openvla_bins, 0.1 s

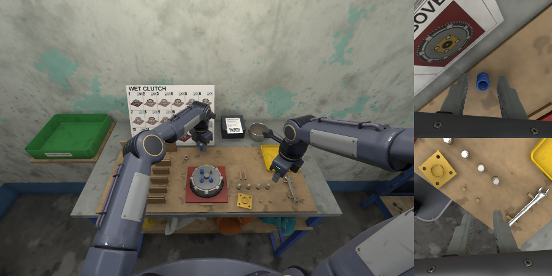R 249 132 649, 0 69 72, 70 -51 49, 25. L -28 44 912, 0 70 72, 71 50 -49, 36. Base. Camera 723, 0 -70 -72

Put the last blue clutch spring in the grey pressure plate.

128 128 128 128 128 128 57 128 128 128 128 128 128 21 128 128 128
